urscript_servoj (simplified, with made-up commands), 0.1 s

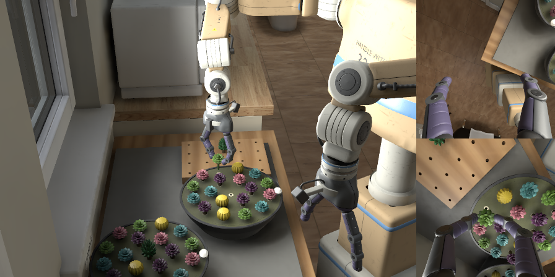R joints 90 42 -112 105 -68 -6 41, 359 -303 144, 0 0 -100, -35 94 0, 26, tips 0 -21 145, 0 22 146. L joints 119 24 -122 96 -68 24 -111, 419 233 299, 0 0 -100, 0 -100 0, 126, tips 0 75 146, 0 -74 147. Torso joints 626. Base. Camera 956 805 982, -39 -76 -53, -88 47 -2
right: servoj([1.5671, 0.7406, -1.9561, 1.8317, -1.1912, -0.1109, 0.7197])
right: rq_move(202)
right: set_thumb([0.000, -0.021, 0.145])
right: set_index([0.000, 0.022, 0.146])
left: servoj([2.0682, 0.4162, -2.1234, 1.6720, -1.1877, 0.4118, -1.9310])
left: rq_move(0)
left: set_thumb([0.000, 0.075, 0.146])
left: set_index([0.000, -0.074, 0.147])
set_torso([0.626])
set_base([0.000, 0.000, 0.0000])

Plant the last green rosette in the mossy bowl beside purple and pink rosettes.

right: servoj([1.5580, 0.7358, -1.9577, 1.8225, -1.1842, -0.1159, 0.7152])
right: rq_move(232)
right: set_thumb([0.000, 0.003, 0.134])
right: set_index([0.000, -0.015, 0.128])
set_base([0.000, 0.000, 0.0001])
